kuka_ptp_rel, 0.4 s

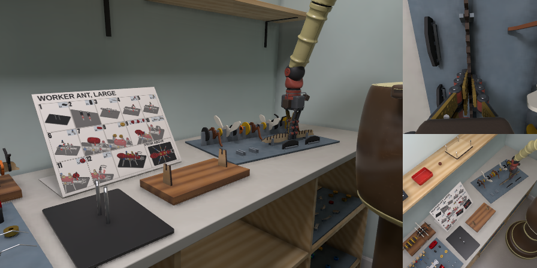R joints -1 30 51 72 0 27 -100, 598 7 39, 0 0 -100, 99 17 0, 5. Torso joints 352. Base. Camera -431 849 338, 90 -36 -23, -37 -93 0

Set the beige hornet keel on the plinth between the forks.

PTP_REL {A1 -0.02, A2 -3.19, A3 -0.45, A4 2.05, A5 -0.03, A6 1.57, A7 0.05}
GRIP(0.0)
